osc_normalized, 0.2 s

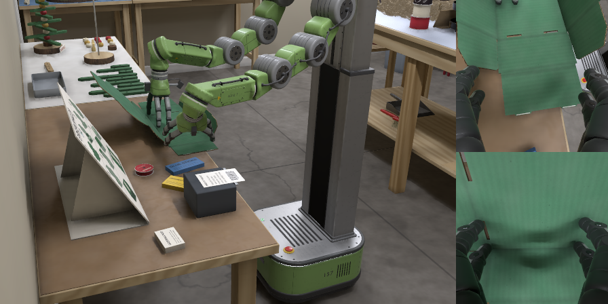R 629 -51 857, 8 0 -100, 0 100 0, 120, tips 19 -69 146, 18 68 146, -18 67 147, -18 -67 147. L 604 228 890, -12 -66 -74, -99 16 1, 126, tips 18 75 145, 18 -75 145, -18 -75 145, -18 75 145. Base. Camera 1092 1734 1574, -35 -84 -42, -92 38 1

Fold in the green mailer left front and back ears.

[0.002, 0.000, -0.001, 0.000, 0.000, 0.000, -0.68, -0.004, 0.012, -0.006, 0.000, -0.009, 0.005, 0.000, 0.000, 0.000, 0.000, 0.000, 0.000, 0.022, 0.002, -0.010, -0.002, -0.001, -0.018, -1.00, 0.000, 0.079, -0.053, 0.000, -0.075, -0.050, 0.000, -0.072, -0.050, 0.000, 0.071, -0.050, 0.000, 0.000, 0.000]
